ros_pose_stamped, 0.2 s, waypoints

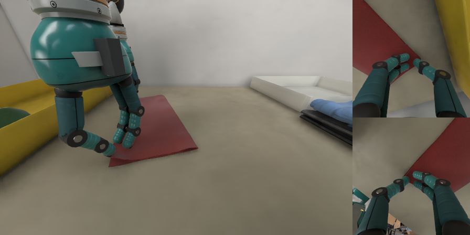R 337 94 33, 0 0 -100, 87 -50 0, 7, tips 0 -12 146, 12 12 146, -12 12 147. L 584 164 31, 0 0 -100, 50 87 0, 8, tips 0 13 146, 12 -12 147, -12 -12 147. Base. Head 0 29. Camera 187 0 157, 88 0 -48, 0 -100 0
right_pose: {position: {x: 0.3371, y: 0.0940, z: 0.0329}, orientation: {x: 0.866, y: 0.501, z: 0.000, w: 0.001}}
right_gripper: {position: 0.0072}
right_thumb: {thumb_x: 0.0000, thumb_y: -0.0124, thumb_z: 0.1456}
right_index: {index_x: 0.0115, index_y: 0.0115, index_z: 0.1464}
right_middle: {middle_x: -0.0115, middle_y: 0.0122, middle_z: 0.1469}
left_pose: {position: {x: 0.5844, y: 0.1643, z: 0.0310}, orientation: {x: 0.258, y: 0.966, z: 0.002, w: 0.000}}
left_gripper: {position: 0.0078}
left_thumb: {thumb_x: 0.0000, thumb_y: 0.0129, thumb_z: 0.1460}
left_index: {index_x: 0.0115, index_y: -0.0121, index_z: 0.1472}
left_middle: {middle_x: -0.0115, middle_y: -0.0119, middle_z: 0.1470}
base: {forward: 0.0000, left: 0.0000, turn_left: 0.000}
head: {pan: 0.002, tilt: 0.500}

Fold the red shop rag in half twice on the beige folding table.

right_pose: {position: {x: 0.3371, y: 0.0940, z: 0.0399}, orientation: {x: 0.864, y: 0.503, z: 0.003, w: 0.005}}
right_gripper: {position: 0.0063}
right_thumb: {thumb_x: 0.0000, thumb_y: -0.0120, thumb_z: 0.1458}
right_index: {index_x: 0.0115, index_y: 0.0117, index_z: 0.1464}
right_middle: {middle_x: -0.0115, middle_y: 0.0111, middle_z: 0.1461}
left_pose: {position: {x: 0.5843, y: 0.1643, z: 0.0390}, orientation: {x: 0.258, y: 0.966, z: 0.002, w: 0.000}}
left_thumb: {thumb_x: 0.0000, thumb_y: 0.0124, thumb_z: 0.1452}
left_index: {index_x: 0.0115, index_y: -0.0119, index_z: 0.1462}
left_middle: {middle_x: -0.0115, middle_y: -0.0109, middle_z: 0.1470}
base: {forward: -0.0001, left: 0.0000, turn_left: 0.000}
head: {pan: 0.002, tilt: 0.517}
